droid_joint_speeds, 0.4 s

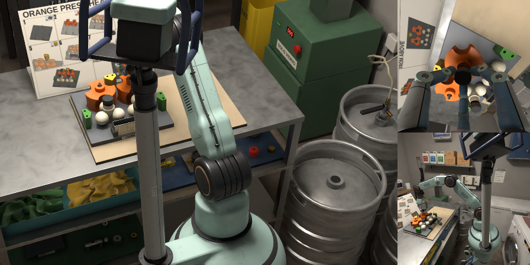R joints -5 33 71 -1 67 -170, 584 47 144, 1 0 -100, -100 9 -1, 31, tips 0 -26 147, 20 11 147, -20 11 146. Torso joints 279. Base. Camera -1016 544 1444, 66 -31 -69, -39 -92 4

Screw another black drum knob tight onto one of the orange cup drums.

[0.00, 0.02, 0.02, 0.00, -0.01, 0.00, 0.89, 0.000, 0.000, 0.000, 0.000, 0.000, 0.000, 0.000, 0.000, 0.000, 0.000, 0.000, 0.000, 0.000]
